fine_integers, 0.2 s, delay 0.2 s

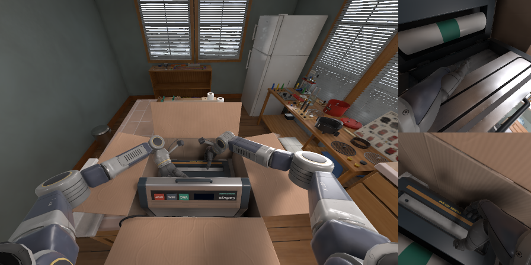R 581 -45 1031, -33 25 -91, 94 8 -32, 69, tips 15 4 124, 21 89 125, 4 88 125, -12 90 121, -28 92 108. L 345 62 1157, -88 -46 10, -1 22 98, 0, tips 64 -96 79, 23 -85 105, 5 -84 111, -14 -79 106, -32 -73 92. Base. Head 0 41. Camera 115 1 1674, 75 0 -66, 0 -100 0
58071,-4458,103105,-18836,-19608,745,6907,1540,446,12427,2083,8942,12533,376,8764,12514,-1239,9021,12145,-2768,9156,10822,34497,6223,115700,12143,-9089,-7176,0,6450,-9557,7923,2300,-8499,10506,478,-8437,11112,-1363,-7932,10588,-3170,-7256,9153,0,0,0,9,7214

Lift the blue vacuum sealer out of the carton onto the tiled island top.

60294,-4650,103174,-18755,-19580,821,7371,1531,486,12423,2087,8934,12532,398,9760,12360,-1243,9004,12146,-2800,9168,10876,33805,6060,117026,12060,-9059,-7206,0,6456,-9551,7925,2307,-7690,10419,475,-8423,11145,-1356,-7792,10562,-3175,-6752,9067,-12,4,3,6,7200
